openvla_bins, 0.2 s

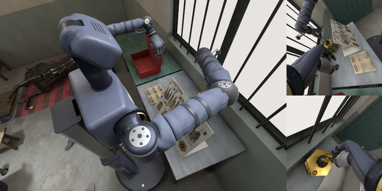R 408 -40 813, 13 59 79, 51 64 -57, 1, tips 15 40 124, 23 54 125, 6 58 125, -10 41 60, -21 40 54. L 98 -275 951, 17 63 75, -50 -60 62, 7, tips 16 -31 125, 15 -62 126, 6 -44 75, -10 -40 66, -22 -39 60. Base. Camera 1733, -14 -59 -79

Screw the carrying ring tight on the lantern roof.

128 128 128 126 120 117 14 128 126 128 128 130 128 128 131 128 128 128 128 128 128 128 128 128 128 128 128 128 19 128 128 128 128 128 128 128 128 128 128 128 128 128 128 128 128 128 128
